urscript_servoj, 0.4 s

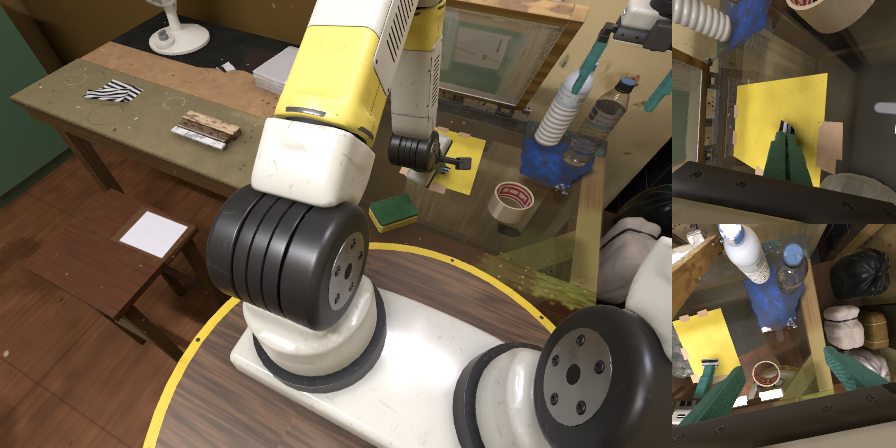R joints -5 36 -5 79 -7 65 4, 677 -161 262, 0 0 -100, 0 -100 0, 110. L joints 0 52 1 130 -1 -46 76, 621 93 23, 69 -14 -71, -70 14 -70, 2. Camera -68 33 644, 54 27 -80, 44 -90 0
servoj([-0.0918, 0.6327, -0.0856, 1.3845, -0.1214, 1.1308, 0.0751]) # right
rq_move(0) # right
servoj([0.0030, 0.9055, 0.0161, 2.2765, -0.0127, -0.8069, 1.3252]) # left
rq_move(251) # left

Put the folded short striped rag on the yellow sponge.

servoj([-0.0261, 0.8594, 0.0054, 2.2603, 0.0378, -0.6807, 1.3142]) # left
rq_move(214) # left
